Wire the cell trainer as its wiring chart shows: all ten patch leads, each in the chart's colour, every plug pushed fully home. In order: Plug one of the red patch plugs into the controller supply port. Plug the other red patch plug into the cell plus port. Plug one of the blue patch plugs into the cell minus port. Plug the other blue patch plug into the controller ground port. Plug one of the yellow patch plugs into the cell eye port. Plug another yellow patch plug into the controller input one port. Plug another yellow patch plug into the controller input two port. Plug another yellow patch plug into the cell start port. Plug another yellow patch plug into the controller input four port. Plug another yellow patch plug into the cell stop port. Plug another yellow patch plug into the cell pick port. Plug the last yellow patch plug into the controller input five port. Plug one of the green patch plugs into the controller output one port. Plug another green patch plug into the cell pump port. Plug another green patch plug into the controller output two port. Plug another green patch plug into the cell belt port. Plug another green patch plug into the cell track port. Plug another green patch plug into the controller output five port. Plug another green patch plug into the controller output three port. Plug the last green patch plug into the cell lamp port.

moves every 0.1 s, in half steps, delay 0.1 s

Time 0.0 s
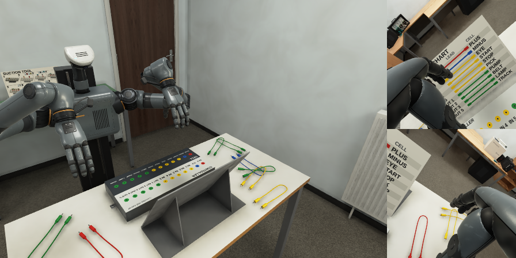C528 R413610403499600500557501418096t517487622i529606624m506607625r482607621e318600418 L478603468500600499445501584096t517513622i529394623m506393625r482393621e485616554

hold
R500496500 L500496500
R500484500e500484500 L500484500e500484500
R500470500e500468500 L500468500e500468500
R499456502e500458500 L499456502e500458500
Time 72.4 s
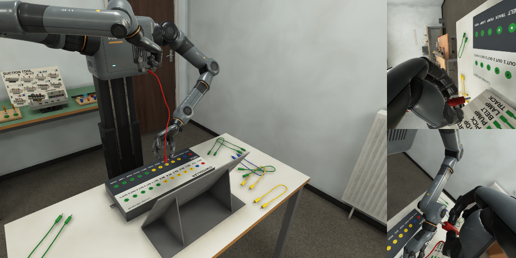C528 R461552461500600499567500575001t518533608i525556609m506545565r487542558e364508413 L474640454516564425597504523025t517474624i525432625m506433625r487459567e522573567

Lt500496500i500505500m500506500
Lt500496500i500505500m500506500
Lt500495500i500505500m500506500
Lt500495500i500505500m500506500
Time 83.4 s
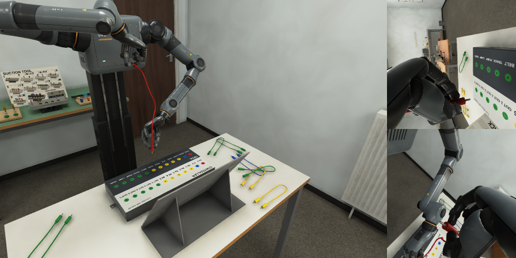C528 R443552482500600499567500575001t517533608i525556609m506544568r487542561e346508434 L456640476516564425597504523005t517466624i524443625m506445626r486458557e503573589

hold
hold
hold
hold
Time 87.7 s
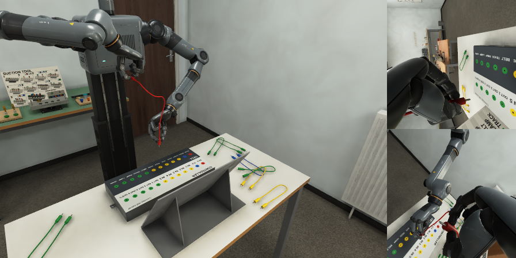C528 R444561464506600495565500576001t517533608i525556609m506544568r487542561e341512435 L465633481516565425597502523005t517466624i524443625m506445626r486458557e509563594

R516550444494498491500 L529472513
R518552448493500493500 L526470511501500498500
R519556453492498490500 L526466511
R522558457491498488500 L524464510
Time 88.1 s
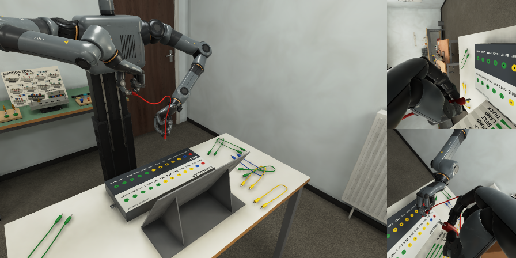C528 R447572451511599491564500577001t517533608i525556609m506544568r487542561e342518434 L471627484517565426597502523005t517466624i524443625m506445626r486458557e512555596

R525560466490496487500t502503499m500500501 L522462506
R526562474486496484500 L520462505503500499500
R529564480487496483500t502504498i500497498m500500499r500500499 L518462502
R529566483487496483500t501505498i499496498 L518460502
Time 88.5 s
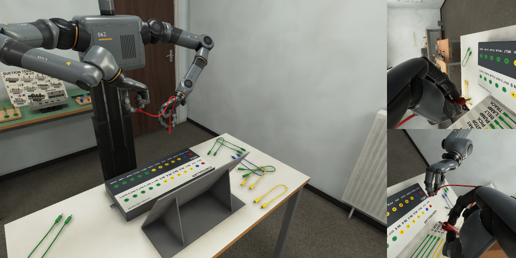C528 R453585443521596484562499578001t518533608i525556609m506544568r487542561e345525432 L476619486517566427597501523005t517465624i524443625m506445626r486458557e515545598

R531568488486496484500m500500498r500500498 L515460502
R535566493487496483500m500500498 L516458501501500498500
R535568496487496483500r500500498 L517458499
R533570499487496483500 L517456496
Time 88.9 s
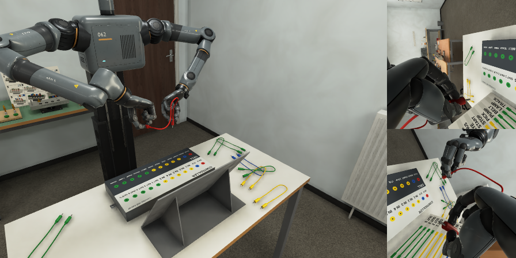C528 R460599440534591477559499581000t518533607i525556609m506544566r487542559e348534432 L479610486517566427597501523005t517465624i524443625m506445626r486458557e517536598

R534572507487496483500 L513456494
R532570513487496483500 L510458495
R531568522487496483500 L510456495503500499500
R533566527488496485500 L510456495
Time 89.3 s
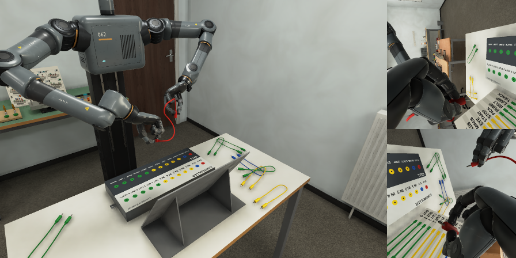C528 R468615441545584470556499583000t518533607i525556609m506544566r487542558e353547433 L483600485517566427597500524005t517465624i524443625m506445626r486458557e517526598

R537562532490496487500 L511458493
R539558536490496487500 L513460494
R542554538490496487500 L510460495
R542552538490496487500 L509460494501500498500
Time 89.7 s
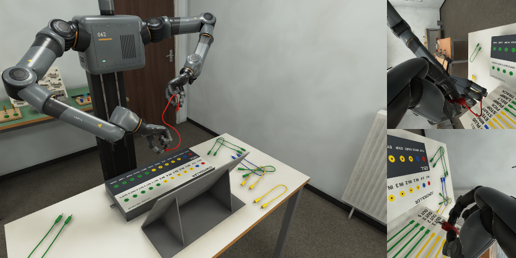C528 R476629447555576465554500584000t518533607i525556609m506544566r487542558e358560438 L485591484518567428597500524005t517465624i524443625m506445626r486458557e517518597

R538546537491498488500 L507462493
R529536532495498490500 L507468493
R522526525495498492500 L504476493
R514518520496500495500 L503484495
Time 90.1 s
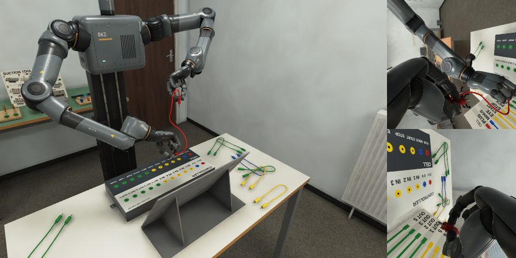C528 R484638455562568462552501586000t518533607i525556609m506544566r487542558e364573446 L487583482518567428597499524005t517465624i524443625m506445626r486458557e516512597

R507508511 L502490497
R502502504
hold
hold
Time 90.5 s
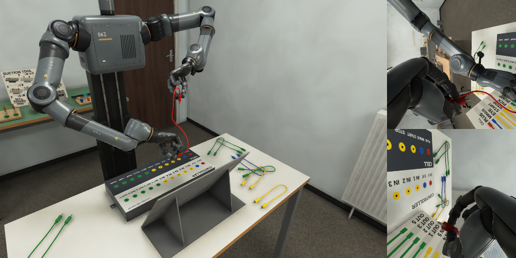C528 R487641457564566461552501586000t518533607i525556609m506544566r487542558e365576448 L487581482518568428597499524005t517465624i524443625m506445626r486458557e516511597

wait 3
Rt501503499i500498499
Rt500501500i500499500
Rt500499500i500501500
Rt500498500i500502500
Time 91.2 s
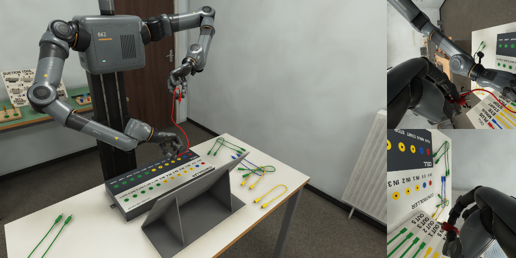C528 R486641457564566461552501586001t517533608i525556609m506544566r487542558e365576448 L487581482518567428597499524005t517465624i524443625m506445626r486458557e516511597

Rt500497500i500503500
Rt500493501i501508500m500499504r500499504
Rt500489500i501513500m500500506r500499505
Rt500486501i502516500m500500506r500499506
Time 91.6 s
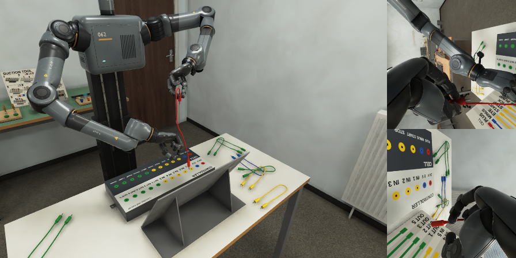C528 R486641457564566461552501586008t517528608i525562609m506544568r487541560e365575448 L487581482518567428597499524005t517465624i524443625m506445626r486458557e516511597

Rt500487502i501515501m500500505r500500505
Rt500492501
Rm500500502r500500502
hold
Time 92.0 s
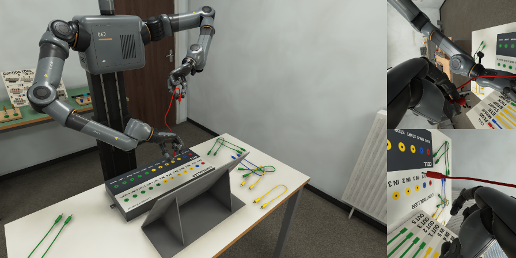C528 R486641457564566461552501586030t517514609i527579610m506544574r487541566e365575448 L487581482518567428597499524005t517465624i524443625m506445626r486458557e516511597

R493500503500498500500m500500501
R476498509
R457496516500496500500
R443492524500494500500
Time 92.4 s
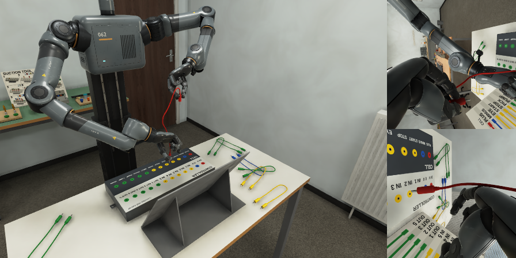C528 R483640459564566461551501586031t517514609i527579610m506544575r487540566e363575448 L488581482518567428597499524005t517465624i524443625m506445626r486458557e516511597

R434492527500494500500
R432494531500494500500
R436496531500492500500
R446496528
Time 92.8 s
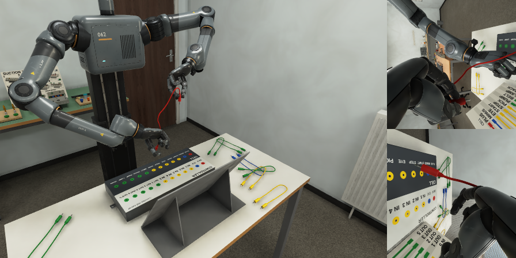C528 R469639465566566464547501588031t517514609i527579610m506544575r487540566e351572447 L487581482518567428597499523005t517465624i524443625m506445626r486458557e516511597

R457496520500496500500
R468498513500496500500
R478500510
hold
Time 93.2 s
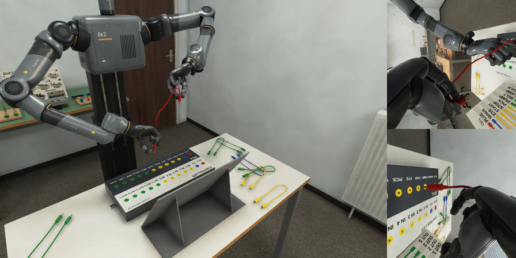C528 R460638469567566466544501590031t517514609i527579610m506544575r487540566e342571448 L487581482518567428597499523005t517465624i524443625m506445626r486458557e516511597

R497500501
hold
hold
hold
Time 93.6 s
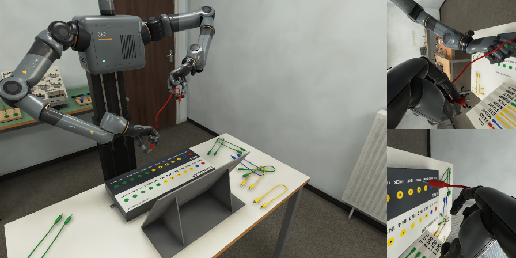C528 R459638469567566466544501590031t517514609i527579610m506544575r487540566e340571449 L487581482518567428597499524005t517465624i524443625m506445626r486458557e516511597

hold
hold
hold
Ri500500501
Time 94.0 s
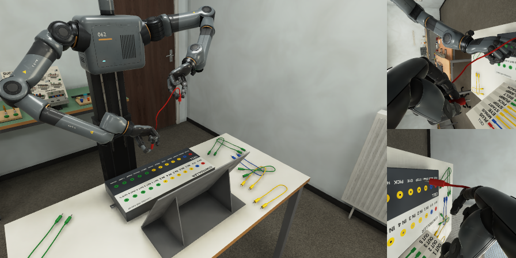C528 R459638469567566466544501590031t517514609i527579610m506544575r487540566e340571449 L487581482518567428597499524005t517465624i524443625m506445626r486458557e516511597

Rt500497505i500505507m500501508
Rt500489512i501515513m500507527
Rt500479513i501519513m500533545
Rt500479507i502519505m500557539
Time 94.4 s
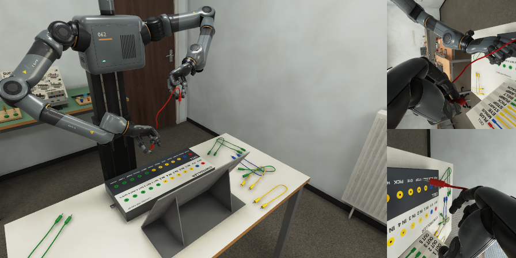C528 R459638469567566466544501590045t517507618i528591621m506546594r487540566e341571449 L487581482518567428597499524005t517465624i524443625m506445626r486458557e516511597

Ri501509501m500548522
Ri501505499m500530503
Rt500496499m500514499
hold
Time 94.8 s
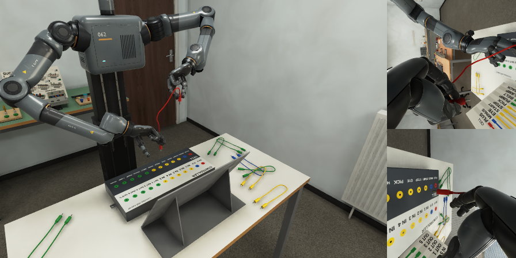C528 R459638469567566466544501590096t517489622i529606624m506601625r487540566e341571449 L487581482518567428597499524005t517465624i524443625m506445626r486458557e516511597

hold
hold
hold
hold
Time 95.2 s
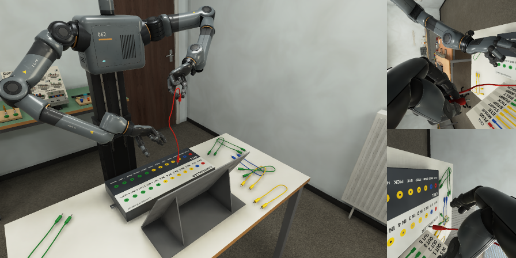C528 R459638469567566466544501590096t517487621i529606623m506607624r487540566e341571449 L487581482518567428597499524005t517465624i524443625m506445626r486458557e516511597

hold
hold
hold
hold
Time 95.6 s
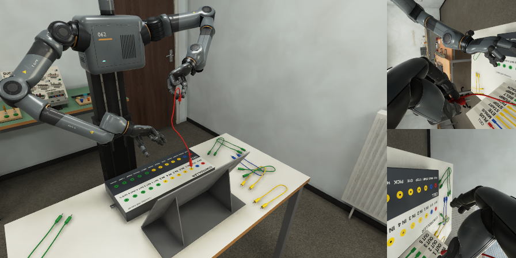C528 R459638469567566466544501590096t517487621i529606623m506607624r487540566e340571449 L487581482518567428597499524005t517465624i524443625m506445626r486458557e516511597

hold
hold
hold
hold
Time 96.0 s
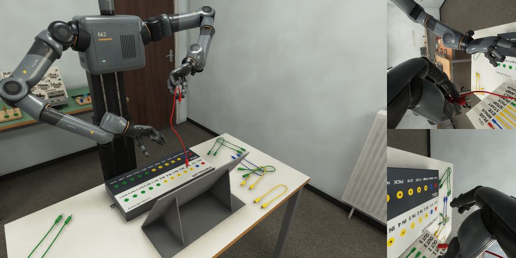C528 R459638469567566466544501590096t517487621i529606623m506607624r487540566e340571449 L487581482518567428597499524005t517465624i524443625m506445626r486458557e516511597

hold
hold
hold
hold
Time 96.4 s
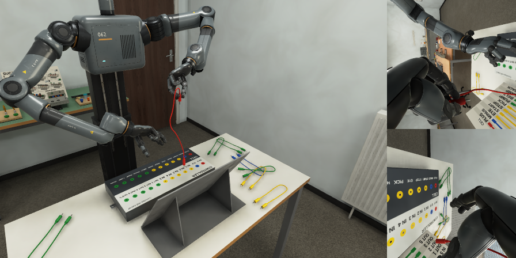C528 R459638469567566466544501590096t517487621i529606623m506607624r487540566e340571449 L487581482518567428597499524005t517465624i524443625m506445626r486458557e516511597

hold
hold
hold
hold
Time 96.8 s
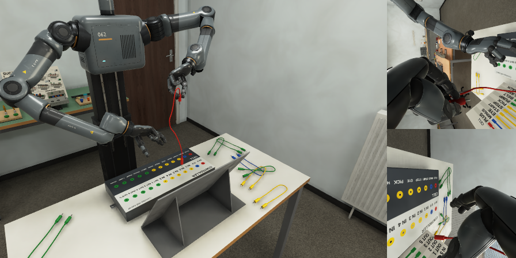C528 R459638469567566466544501590096t517487621i529606623m506607624r487540566e340571449 L487581482518567428597499524005t517465624i524443625m506445626r486458557e516511597

hold
hold
hold
hold
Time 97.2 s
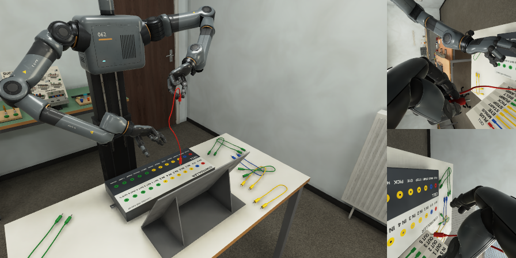C528 R459638469567566466544501590096t517487621i529606623m506607624r487540566e340571449 L487581482518567428597499524005t517465624i524443625m506445626r486458557e516511597

hold
hold
hold
hold
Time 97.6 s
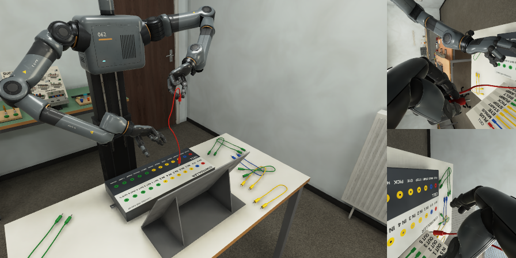C528 R459638469567566466544501590096t517487621i529606623m506607624r487540566e340571449 L487581482518567428597499524005t517465624i524443625m506445626r486458557e516511597

hold
hold
hold
hold
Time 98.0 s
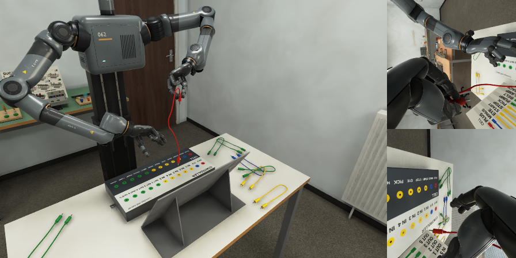C528 R459638469567566466544501590096t517487621i529606623m506607624r487540566e340571449 L487581482518567428597499524005t517465624i524443625m506445626r486458557e516511597

hold
hold
hold
hold
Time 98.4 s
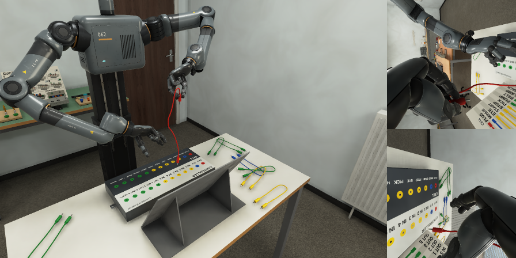C528 R459638469567566466544501590096t517487621i529606623m506607624r487540566e340571449 L487581482518567428597499524005t517465624i524443625m506445626r486458557e516511597

hold
hold
hold
hold
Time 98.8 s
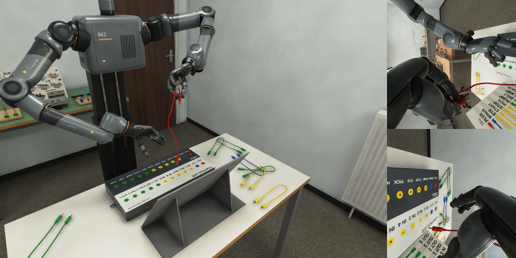C528 R459638469567566466544501590096t517487621i529606623m506607624r487540566e340571449 L487581482518567428597499524005t517465624i524443625m506445626r486458557e516511597

hold
hold
hold
hold
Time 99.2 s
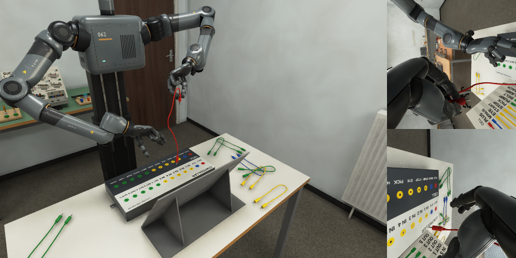C528 R459638469567566466544501590096t517487621i529606623m506607624r487540566e340571449 L487581482518567428597499524005t517465624i524443625m506445626r486458557e516511597

hold
hold
hold
hold
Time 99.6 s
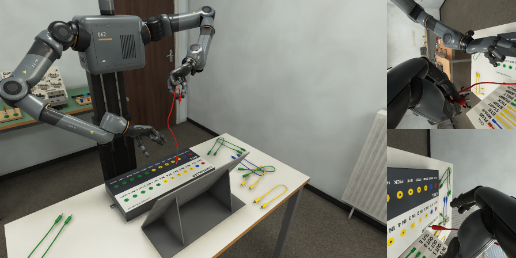C528 R459638469567566466544501590096t517487621i529606623m506607624r487540566e340571449 L487581482518567428597499524005t517465624i524443625m506445626r486458557e516511597

hold
hold
hold
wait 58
R507508504t500512502i500496501m500495500
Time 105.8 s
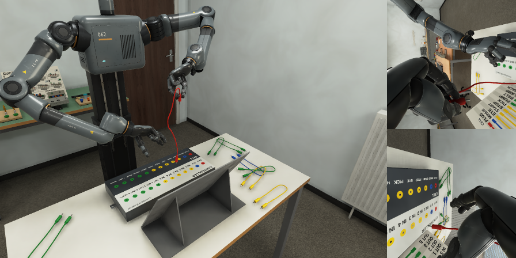C528 R459638469567566466544501590096t517487621i529606623m506607624r487540566e340571449 L487581482518567428597499524005t517465624i524443625m506445626r486458557e516511597

R515520509499500502500t500518502i499490501m500489500
R521528515498500503500t500518502i499489501m500488500
R526534516497500505500t500514500i499488500m500488500
R528536515495500504500t500513500i499489500m500488500
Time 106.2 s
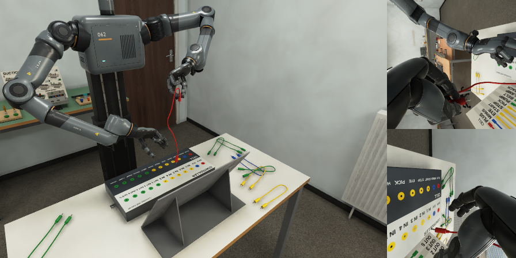C528 R463643472566567466544503590074t517505624i528595625m506595624r487540566e345572448 L487581482518567428597499524005t517465624i524443625m506445626r486458557e516511597

R530534516497500505500t500514500i499489500m500488500
R532532517496500507500t500508500i499489500m500488500
R534528514496500507500t500504500i499489500m500488500
R539518505496500507500t500502500i499494500m500495500
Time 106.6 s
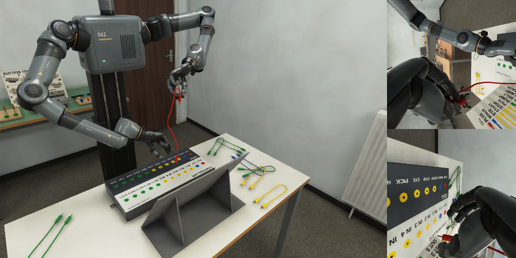C528 R470651475563568463543508590046t517518624i527581625m506580624r487540566e358572446 L487581482518567428597499524005t517465624i524443625m506445626r486458557e516511597

R542510500497500505500i500495500m500495500
R541504490t500499500i500499500m500499500
R532502487t500503499i500497499m500497499r500500499
R523498486t500501500i500498500m500498500r500500501
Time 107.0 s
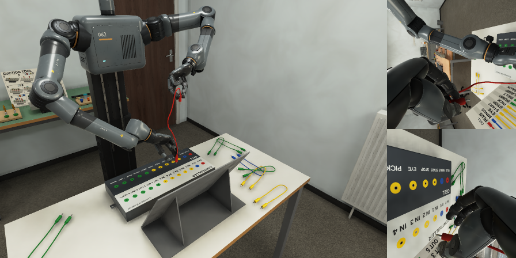C528 R479653474561569462543511589040t517519624i526575625m506575624r487540566e371569444 L488581482518568428597499524005t517465624i524443625m506445626r486458557e516511597

R513498490t500502500i500498500m500499500r500499500
R508500495t500505500i500497500m500498500r500500498
Rt499500500i500499500m500500501r500501500
Rt500499500i500501500r500500501
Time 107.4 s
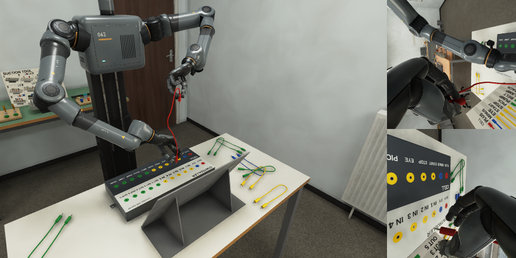C528 R481653472561569462543511590033t517523623i526572625m506573624r487540565e372572446 L487581482518567428597499524005t517465624i524443625m506445626r486458557e516511597

Rm500501500
R498498499t500499500i500501500
hold
hold
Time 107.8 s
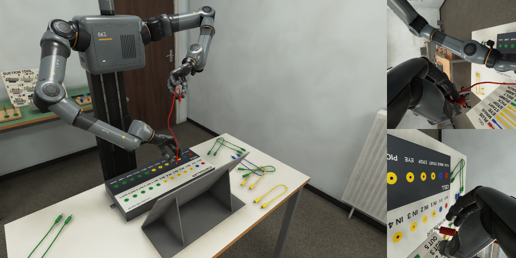C528 R481653472561569462543511590036t517521623i526573625m506573624r487540567e372572446 L487581482518567428597499524005t517465624i524443625m506445626r486458557e516511597

hold
Rt500504500i500496500m500496500
Rt500505500i500495500m500495500
Ri500495500
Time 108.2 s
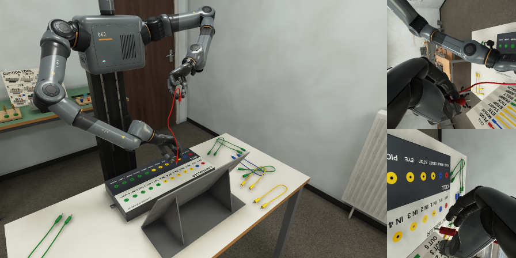C528 R481653472561569462543511590035t517521623i526572625m506573624r487540567e372572446 L487581482518567428597499524005t517465624i524443625m506445626r486458557e516511597

Rt500504500i500495500m500495500
Rt500504500i500495500m500495500
Ri500495500m500495500
Rt500504500i500495500m500495500
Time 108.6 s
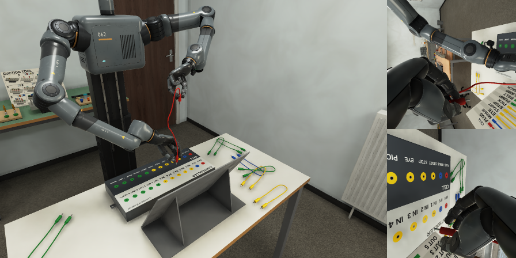C528 R481653472561569462543511590021t517528623i525565625m506565624r487540567e372572446 L487581482518567428597499524005t517465624i524443625m506445626r486458557e516511597

Rt500504500i500495500m500495500
Rt500504500i500495500m500495500
Rt500504500i500495500m500495500
Rt500504500i499495500m500495500
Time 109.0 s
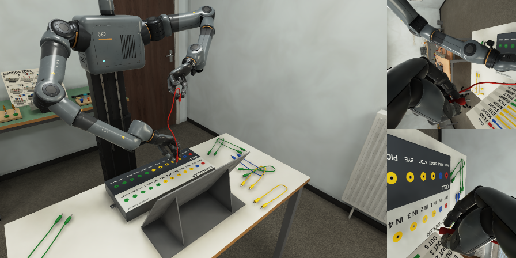C528 R481653472561569462543511590010t517532624i525559625m506559625r487540567e372572446 L487581482518567428597499524005t517465624i524443625m506445626r486458557e516511597

Rt500502500i499494500m500495500
Rt500501500i500497500m500499500
Rt500507498i500496498m500497498r500500499
Rt501512497i500495498m500495498r500500497
